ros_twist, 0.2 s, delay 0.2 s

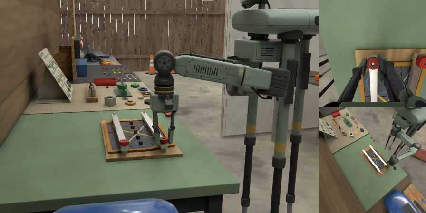R 627 325 60, 0 0 -100, 100 -2 0, 29. Base. Camera 864 1446 428, -19 -96 -22, -98 19 0

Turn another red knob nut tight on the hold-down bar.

twist: {linear: {x: 0.000, y: 0.000, z: 0.000}, angular: {x: 0.01, y: 0.01, z: -0.06}}
gripper: {position: 0.017}
cmd_vel: {linear: {x: 0.000, y: 0.000}, angular: {z: 0.00}}
